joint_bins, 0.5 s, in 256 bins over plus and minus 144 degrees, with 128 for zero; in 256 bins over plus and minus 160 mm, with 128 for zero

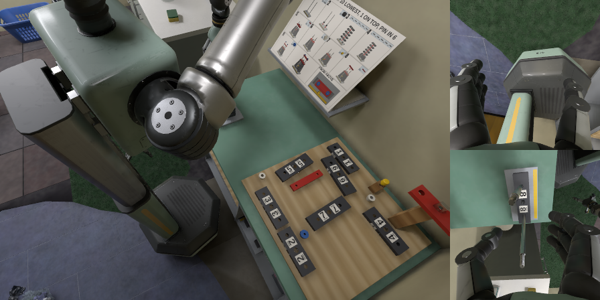R joints 114 -11 -108 84 -70 25 20, 458 118 1129, 1 1 -100, -97 26 -1, 75, tips 0 -48 145, 23 46 147, 0 45 147, -23 45 146. L joints -1 24 -106 22 0 11 -89, -22 363 470, -17 -12 -98, 96 -25 -13, 126, tips 0 76 145, 23 -74 147, 0 -74 147, -23 -74 147. Torso joints 859. Base. Camera -36 -481 1701, 34 38 -86, 77 -64 2

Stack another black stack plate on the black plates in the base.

127 142 128 144 128 122 133 153 128 128 128 128 128 128 128 128 128 128 128 128 128 128 128 128 128 128 128 255 128 128 128 128 128 128 128 128 128 128 128 128 128 128 128 128
